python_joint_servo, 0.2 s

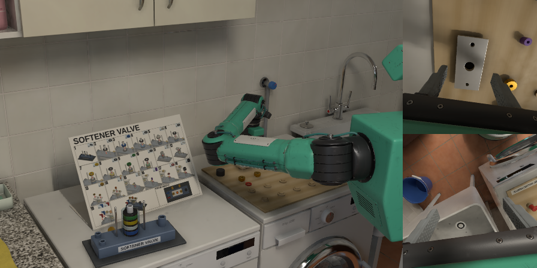R joints 82 67 -62 122 99 -109 56, 460 -333 216, 0 0 -100, 0 100 0, 110. L joints 75 34 -71 76 -105 97 -35, 706 236 64, 1 0 -100, -96 -26 -1, 75. Torso joints 605. Base. Camera -1030 911 869, 90 -25 -37, -26 -97 2
right.servo_j([1.432, 1.162, -1.077, 2.127, 1.721, -1.909, 0.976])
right.gripper.move(0.110)
left.servo_j([1.312, 0.586, -1.236, 1.327, -1.832, 1.688, -0.618])
left.gripper.move(0.075)
torso.move(0.605)
base.move(0.000, 0.000, 0.000)

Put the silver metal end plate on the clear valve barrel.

left.servo_j([1.310, 0.584, -1.237, 1.323, -1.835, 1.685, -0.615])
